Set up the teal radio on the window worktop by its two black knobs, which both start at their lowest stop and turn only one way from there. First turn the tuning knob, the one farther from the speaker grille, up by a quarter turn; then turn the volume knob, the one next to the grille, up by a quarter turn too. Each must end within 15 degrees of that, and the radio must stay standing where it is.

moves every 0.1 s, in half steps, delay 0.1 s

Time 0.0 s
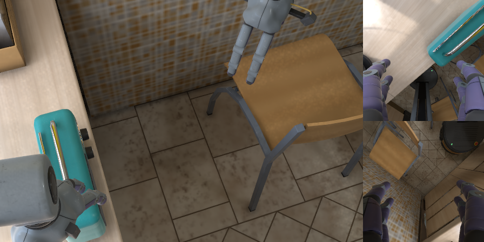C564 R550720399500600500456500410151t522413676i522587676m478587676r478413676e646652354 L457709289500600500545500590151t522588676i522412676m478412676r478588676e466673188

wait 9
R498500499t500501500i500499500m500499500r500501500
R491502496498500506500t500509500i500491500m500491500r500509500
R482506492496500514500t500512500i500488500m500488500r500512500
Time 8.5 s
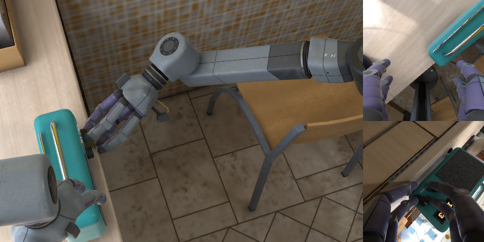C564 R460754355432537437523429433023t522479676i522521676m478521676r478477676e601691367 L457709289500600500545500590151t522588676i522412676m478412676r478588676e466674188

Rt500508496i500486494m500485494r500516494
Rt500507497i500489496r500515495
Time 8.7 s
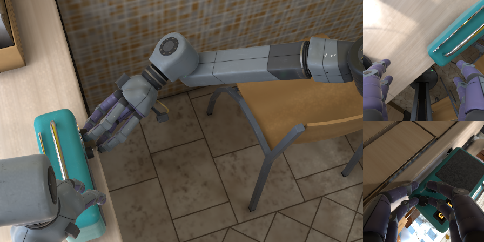C564 R460754355432537437523429433014t522482674i522514674m478520675r478478675e601691367 L457709289500600500545500590151t522588676i522412676m478412676r478588676e466674188

Ri500494498
R500498500t500501500i500499500
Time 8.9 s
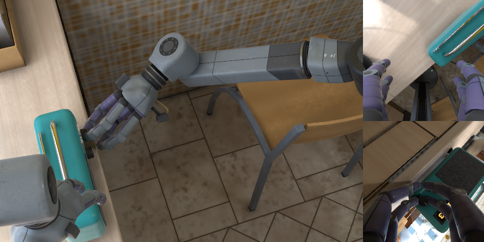C564 R460754355432537437523429433002t522486672i522507671m478519675r478478675e601691367 L457709289500600500545500590151t522588676i522412676m478412676r478588676e466674188

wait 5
R500498500494500498500
R500496500489500495500
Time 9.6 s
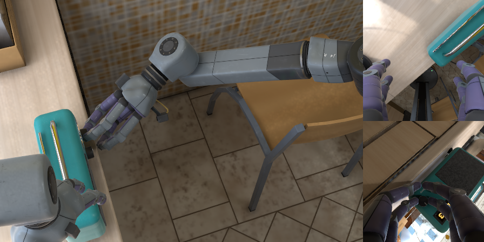C564 R460754355432537437523429433001t522487672i522507671m478519675r478478675e601691367 L457709289500600500545500590151t522588676i522412676m478412676r478588676e466674188

R500496500485500495500
R502496501481500494500
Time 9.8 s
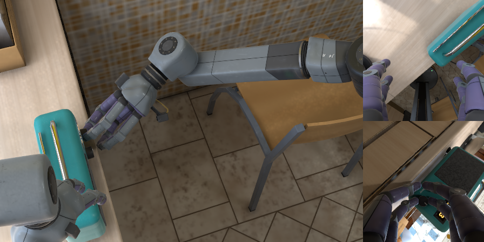C564 R460754355432536436521426436001t522487672i522507671m478519675r478478675e600691366 L457709289500600500545500590151t522588676i522412676m478412676r478588676e466674188

R502496501479500493500
R500498500479500493500
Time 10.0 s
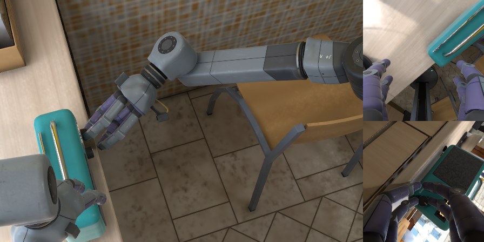C564 R460753355433533433519421442001t522487672i522507671m478519675r478478675e599692366 L457709289500600500545500590151t522588676i522412676m478412676r478588676e466674188

R500496500478500495500
R500496500478500495500
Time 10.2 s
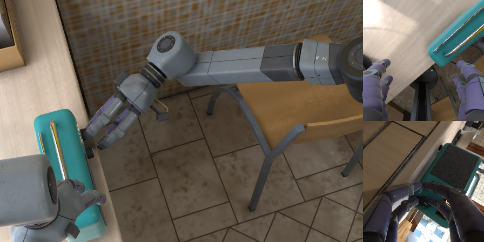C564 R460753355434530431517416448001t522487672i522507671m478519675r478478675e597693366 L457709289500600500545500590151t522588676i522412676m478412676r478588676e466674188

hold
R500498500496502498500
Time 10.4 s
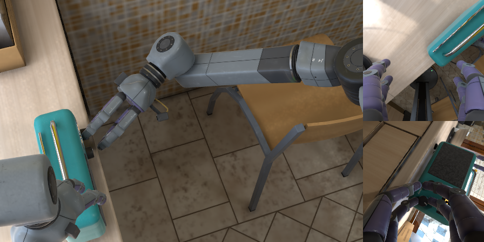C564 R461753355435525428515412456001t522487672i522507671m478519675r478478675e595695365 L457709289500600500545500590151t522588676i522412676m478412676r478588676e466674188

hold
hold
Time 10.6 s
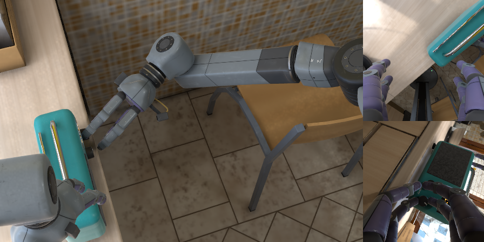C564 R460753355435524428514411457001t522487672i522507671m478519675r478478675e596695365 L457709289500600500545500590151t522588676i522412676m478412676r478588676e466674188

R501498503494500499500
R503498503486500496500
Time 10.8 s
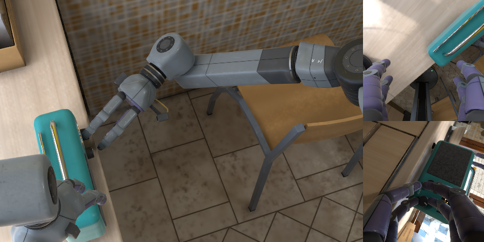C564 R460753355435524428514411457001t522487672i522507671m478519675r478478676e596695365 L457709289500600500545500590151t522588676i522412676m478412676r478588676e466674188

R502498501479500493500
R502498501475500492500
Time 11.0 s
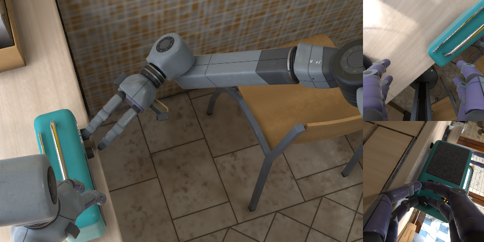C564 R461753355435522427512409462001t522487672i522507671m478519675r478478676e595696365 L457709289500600500545500590151t522588676i522412676m478412676r478588676e466674188

R500498500475500493500
R501498498475500493500
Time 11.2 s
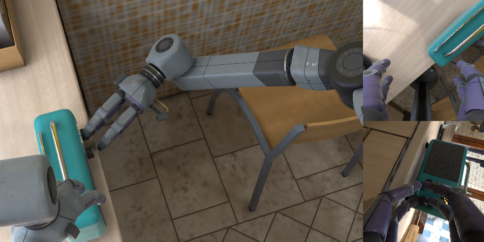C564 R461752355436517425509405471001t522487672i522507671m478519675r478478676e593697365 L457709289500600500545500590151t522588676i522412676m478412676r478588676e466674188

R501498498474500491500
R500498500474500491500
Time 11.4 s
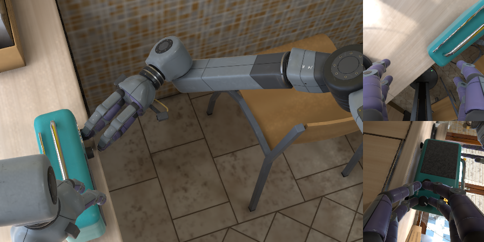C564 R461752354436511424507402480001t522487672i522507671m478519675r478478676e591699364 L457709289500600500545500590151t522588676i522412676m478412676r478588676e466674188

R502498501475500493500
R502498501475500493500
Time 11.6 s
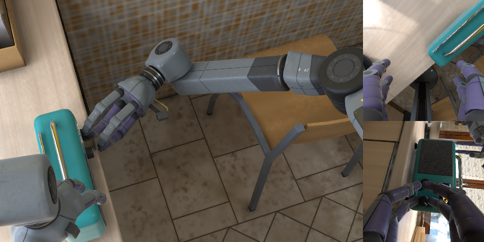C564 R461751354437506423503401490001t522487672i522507671m478519675r478478676e590700363 L457709289500600500545500590151t522588676i522412676m478412676r478588676e466674188

R500498500474500491500
R500500500474502491500
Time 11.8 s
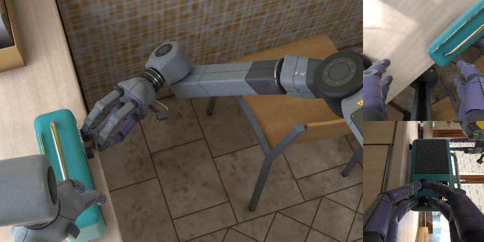C564 R461751354437500422500400500001t522487672i522507671m478519675r478478676e588702362 L457709289500600500545500590151t522588676i522412676m478412676r478588676e466674188

R500500500475502492500
R500498500475500492500e490508493
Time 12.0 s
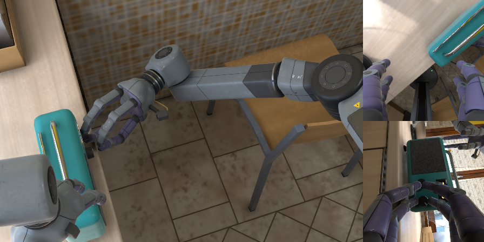C564 R461751354437495423496401510001t522487672i522507671m478519675r478479676e587704362 L457709289500600500545500590151t522588676i522412676m478412676r478588676e466674188

R500498500473500493500
R500498500473500493500
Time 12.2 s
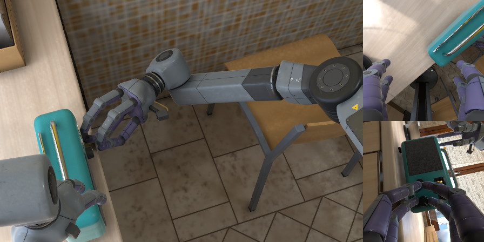C564 R461750355436490424493402519001t522487672i522507671m478519675r478479676e586705361 L457709289500600500545500590151t522588676i522412676m478412676r478588676e466674188

R500498500475500492500
R500498500475500492500
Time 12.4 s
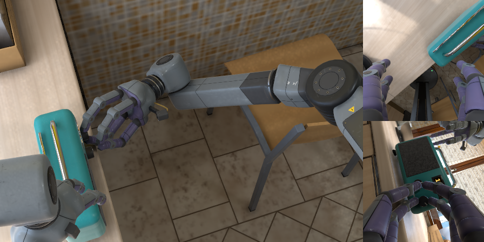C564 R461750355436483425490405530001t522487672i522507671m478519675r478479675e585707360 L457709289500600500545500590151t522588676i522412676m478412676r478588676e466673188

R500500500474500491500
R500500500474500491500
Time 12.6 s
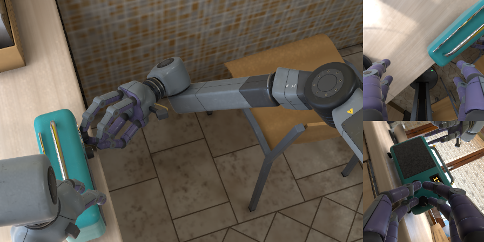C564 R461749355435479427487409538001t522487672i522507671m478519675r478479675e585708360 L457709289500600500545500590151t522588676i522412676m478412676r478588676e466673188

R500498500475502492500
R500498500475502492500
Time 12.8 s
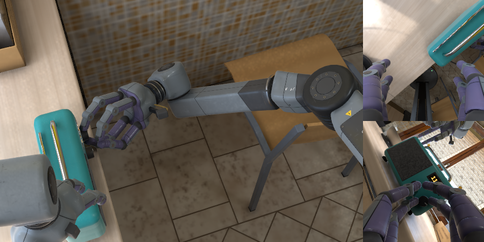C564 R460749355435474429483414547001t522487672i522507671m478519675r478479675e585709359 L457709289500600500545500590151t522588676i522412676m478412676r478588676e466673188

R500498500475500493500
R500498500476500494500
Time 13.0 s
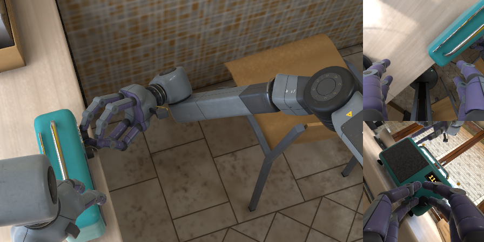C564 R460749355433469432481419555001t522487672i522507671m478519675r478479675e586710359 L457709289500600500545500590151t522588676i522412676m478412676r478588676e466673188

R500500500481500494500
R500500500485500494500
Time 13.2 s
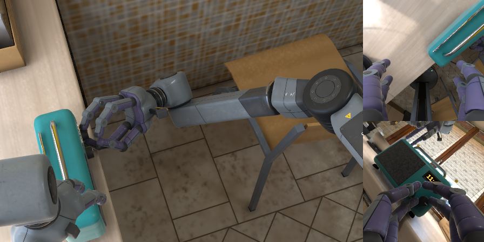C564 R460748355432465435479425563001t522487672i522507671m478519675r478479675e586712358 L457709289500600500545500590151t522588676i522412676m478412676r478588676e466673188

R500500500491500496500
hold
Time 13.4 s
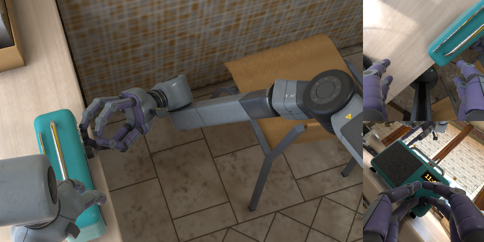C564 R460748356432463437477429567001t522487672i522507671m478519675r478479675e586712358 L457709289500600500545500590151t522588676i522412676m478412676r478588676e466673188

hold
hold
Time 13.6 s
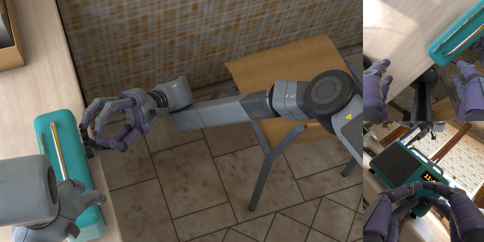C564 R460748356431462438477430568001t522487672i522507671m478520675r478479675e586712358 L457709289500600500545500590151t522588676i522412676m478412676r478588676e466673188

Rt500499501i500502501m500488496r500512496
Rt500493502i500509503m500496498r500504498
Rt500488503i500518504m500505500r500496500
Rt500487503i500519504m500508501r500493501
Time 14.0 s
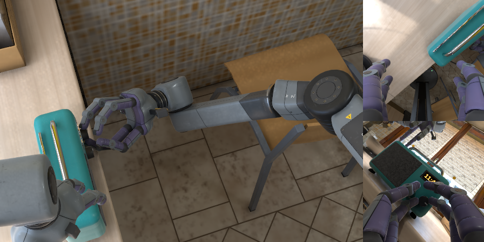C564 R460748356431462438477430568010t522483674i522512673m478521675r478479675e586712358 L457709289500600500545500590151t522588676i522412676m478412676r478588676e466673188

Rm500508501r500493501
hold
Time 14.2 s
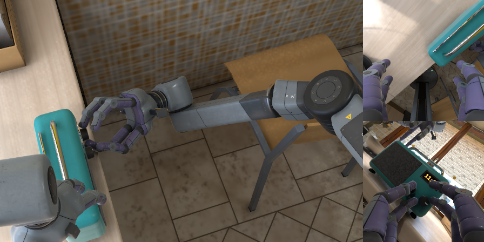C564 R460748356431462438477430568031t522474676i522524675m478525675r478475676e586712358 L457709289500600500545500590151t522588676i522412676m478412676r478588676e466673188

Rt500499500r500497500
Rm500502500
hold
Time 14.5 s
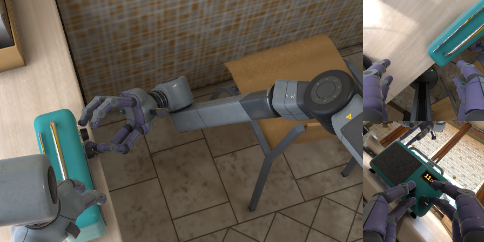C564 R460748356431462438477430568037t522472676i522528676m478529676r478471676e586712358 L457709289500600500545500590151t522588676i522412676m478412676r478588676e466673188

hold
Rr500501500
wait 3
R504498502
R510498502
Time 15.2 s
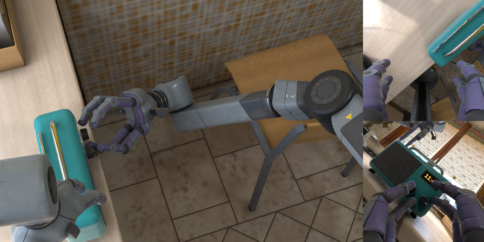C564 R460748356431462438477430568037t522472676i522528676m478529676r478472676e586712358 L457709289500600500545500590151t522588676i522412676m478412676r478588676e466673188

R514500504502500501500m500499500
R516502503504500502500
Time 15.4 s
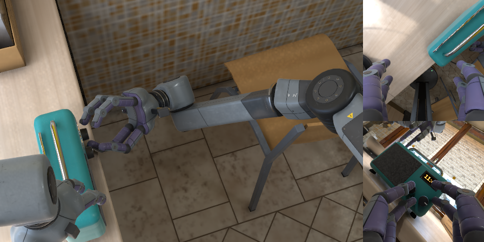C564 R462748356431462438477430568037t522472676i522528676m478529676r478472676e587712359 L457709289500600500545500590151t522588676i522412676m478412676r478588676e466673188

R516500503507500503500
R516498503511500505500
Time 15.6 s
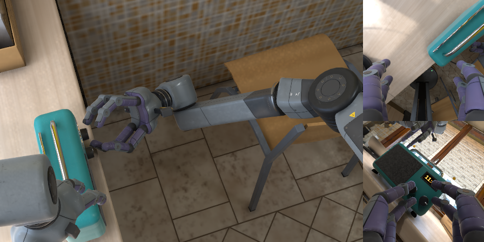C564 R463749356431463437478429567037t522472676i522528676m478528676r478472676e588711359 L457709289500600500545500590151t522588676i522412676m478412676r478588676e466673188

R515498500519500506500e507484509
R515500496525498508500
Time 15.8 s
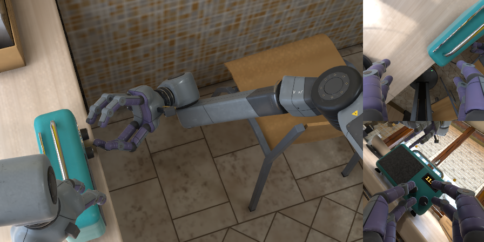C564 R465748357432465436479425563037t522472676i522528676m478528676r478472676e590711360 L457709289500600500545500590151t522588676i522412676m478412676r478588676e466673188

R513500495526498509500
R512502492529500508500
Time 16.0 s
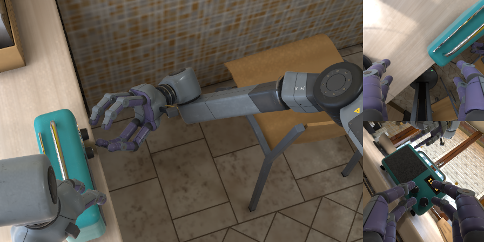C564 R467749356434469432482418555037t522472676i522528676m478528676r478472676e590709361 L457709289500600500545500590151t522588676i522412676m478412676r478588676e466674188

R510500491533500510500
R508500492534500512500
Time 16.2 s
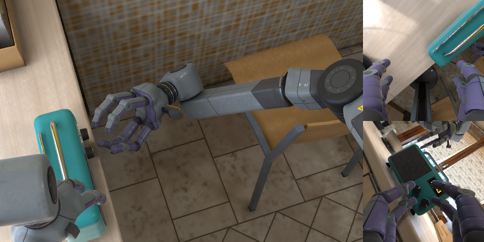C564 R468749355434475429485412545037t522472676i522528676m478528676r478472676e592707361 L457709289500600500545500590151t522588676i522412676m478412676r478588676e466673188

R506502492535500511500
R505502489535498511500
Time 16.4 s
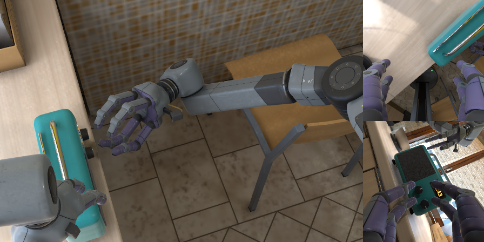C564 R469750354435481426489406533037t522472676i522528676m478528676r478472676e593705362 L457709289500600500545500590151t522588676i522412676m478412676r478588676e466673188

R504500491535498511500
R502502490535500511500
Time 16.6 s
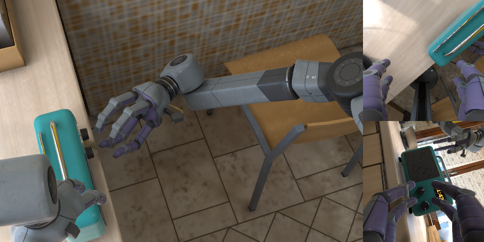C564 R469750353436489424493402520037t522472676i522528676m478528676r478472676e595703363 L457709289500600500545500590151t522588676i522412676m478412676r478588676e466673188

R504502491535500511500
R504500491535500511500
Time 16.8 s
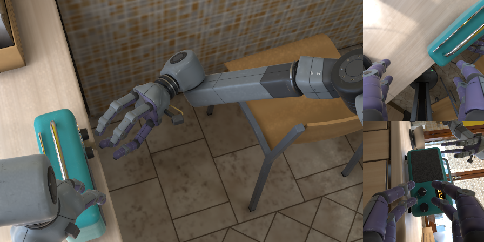C564 R469751352436496423498400507037t522472676i522528676m478528676r478472676e597701364 L457709289500600500545500590151t522588676i522412676m478412676r478588676e466673188

R503500493535500511500
R501500492534498512500
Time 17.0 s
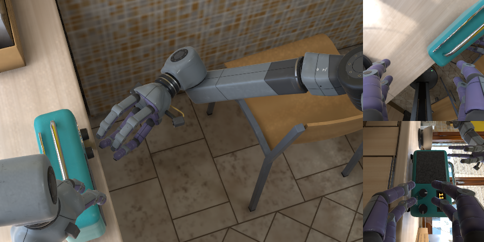C564 R470751351436504423502400494037t522472676i522528676m478528676r478472676e599699365 L457709289500600500545500590151t522588676i522412676m478412676r478588676e466673188

R502500490534500512500
R503502488535500511500e524474506
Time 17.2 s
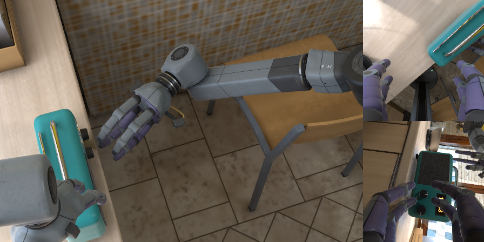C564 R470751350436510424507402481037t522472676i522528676m478528676r478472676e601697365 L457709289500600500545500590151t522588676i522412676m478412676r478588676e466673188

R504502491535500511500
R501500492535500511500
